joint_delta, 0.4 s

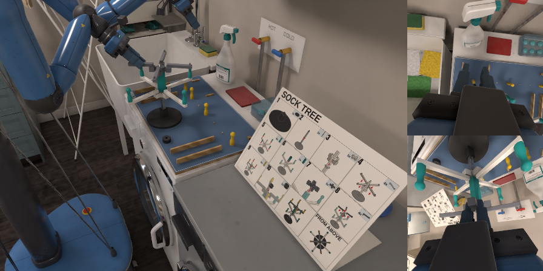R joints -52 0 119 -47 -105 -117, 423 -31 1100, 62 -35 -70, 49 87 0, 11. L joints -9 32 89 -2 -89 4, 705 122 1149, 52 -6 -85, -8 -100 1, 26. Torso joints 830. Base. Camera 171 -1037 1570, 35 70 -62, 90 -45 0

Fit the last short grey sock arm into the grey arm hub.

R499496497499506505489 L500501499500501500500 B500500500
